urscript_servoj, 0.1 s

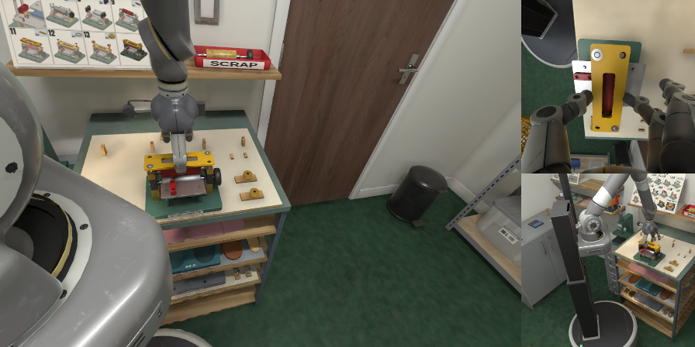R joints -13 37 12 124 -27 24 -7, 453 175 948, 0 0 -100, 73 69 0, 50, tips 0 -38 175, 30 95 176, 0 35 178, -30 95 176. Torso joints 909. Base. Camera 65 -191 1374, 70 26 -66, 45 -88 13
servoj([-0.2291, 0.6523, 0.2119, 2.1592, -0.4725, 0.4253, -0.1234])
rq_move(172)
set_thumb([0.000, -0.038, 0.175])
set_index([0.030, 0.095, 0.176])
set_middle([0.000, 0.035, 0.178])
set_ring([-0.030, 0.095, 0.176])
set_torso([0.909])
set_base([0.000, 0.000, 0.0000])

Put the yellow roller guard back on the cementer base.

servoj([-0.2424, 0.6769, 0.1963, 2.1563, -0.4748, 0.3965, -0.1064])
rq_move(196)
set_thumb([0.000, -0.018, 0.170])
set_middle([0.000, 0.005, 0.168])
set_base([0.000, 0.000, -0.0001])
